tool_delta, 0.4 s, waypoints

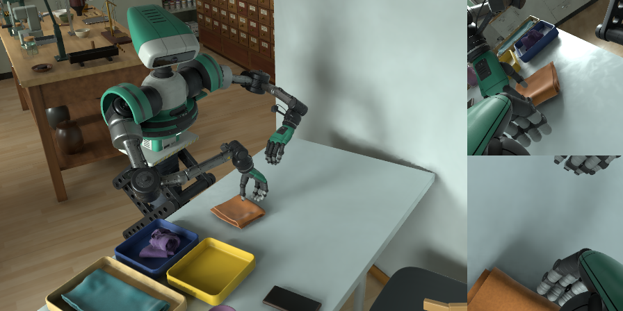R -1 1019 1576, -22 96 -15, 79 27 55, 34, tips 15 23 124, 21 71 125, 4 72 125, -12 72 122, -27 74 109. L 109 969 1768, -10 99 -10, 67 14 73, 46, tips 15 -16 124, 21 -77 125, 4 -77 125, -13 -78 122, -27 -79 110. Base. Camera 1075, -3 47 88, 100 6 0

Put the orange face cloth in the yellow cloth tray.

R498506501501500498501t500499500i500500500m500500500r500501500l500500500 L499503501500500500501i500500500m500501500r500501500l500500500 B500500500
